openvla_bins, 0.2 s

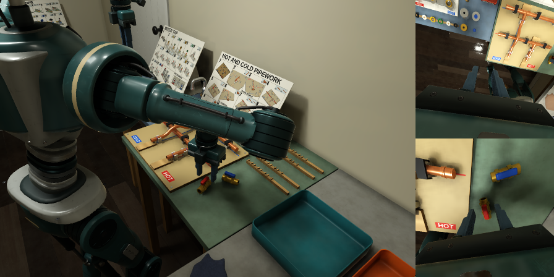R -4 118 925, 0 82 57, 84 31 -44, 44. L -298 -351 1049, 0 82 58, 57 48 -67, 30. Base. Camera 683, 1 -82 -58

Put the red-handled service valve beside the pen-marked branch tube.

126 133 128 128 128 128 101 128 128 128 128 128 128 70 128 128 128
